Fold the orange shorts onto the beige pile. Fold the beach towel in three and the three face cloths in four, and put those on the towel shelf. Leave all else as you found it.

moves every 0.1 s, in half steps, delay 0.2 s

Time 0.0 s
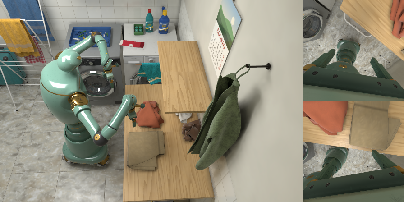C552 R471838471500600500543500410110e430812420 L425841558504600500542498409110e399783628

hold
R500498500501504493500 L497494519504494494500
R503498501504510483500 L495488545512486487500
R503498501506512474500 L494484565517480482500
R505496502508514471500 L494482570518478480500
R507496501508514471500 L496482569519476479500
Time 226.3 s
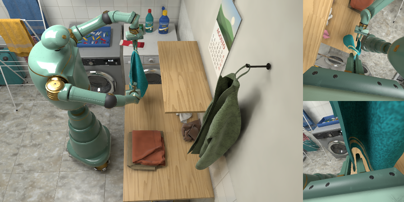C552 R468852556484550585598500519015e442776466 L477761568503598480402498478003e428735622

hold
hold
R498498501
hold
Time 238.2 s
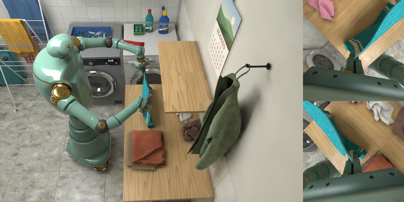C552 R498849500520591537588500453003e432798433 L491848589519595474421499438003e421800635

R451548496494510502500 L453546496509488507500
R454548497494510502500 L452548498507488506500
R452550500495510504500 L452550498502488504500
R452550500497512503500 L452550500501488502500
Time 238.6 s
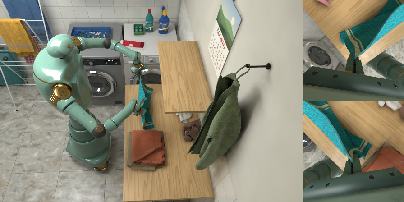C552 R488860499520593532585500447003e427803429 L482858588516597482427499432003e417803637

R452548498497512503500 L454550499501488502500
R451548496497512503500 L453550496502488504500
R452548498497512503500 L453550496502488504500
R454548497494512502500 L454548497503488501500
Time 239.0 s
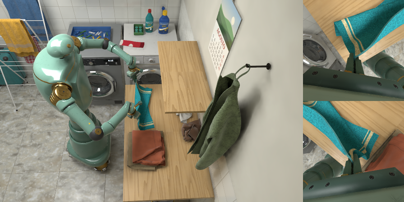C552 R478870498520594527580500440003e423807427 L472869587515598484433499426003e412808640

R454546497494512502500 L454546499503488501500
R452544498497512503500 L452544500500490500500
R452540498497510503500 L452542500500492500500
R452542500497508503500 L450542499500492500500
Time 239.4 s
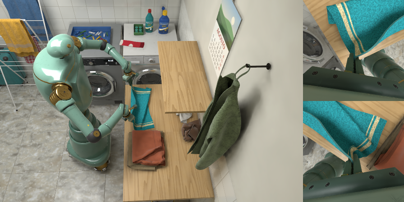C552 R468881498521595523575500433003e419812425 L462879586515598487440499420003e407813642

R452542500497508503500 L450542499500490500500
R451540501497508503500 L450540499500492500500
R454536497497508503500 L454538499500492500500
R471522497 L470524501
